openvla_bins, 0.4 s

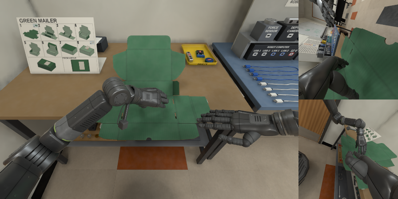R 257 132 437, -15 63 76, -90 -41 17, 43, tips 55 91 68, 27 145 96, 5 153 102, -18 144 98, -39 125 84. L 13 24 591, 6 18 98, -100 1 5, 91, tips 14 5 125, 21 -100 126, 4 -100 125, -13 -102 122, -28 -100 104. Base. Head 0 37. Camera 1261, 0 -69 -73

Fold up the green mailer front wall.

76 177 146 155 85 169 113 130 128 128 128 128 128 128 128 128 128 128 128 128 128 128 130 122 138 83 126 130 247 128 129 128 128 127 128 128 128 128 128 128 128 128 128 128 128 128 128 128 128
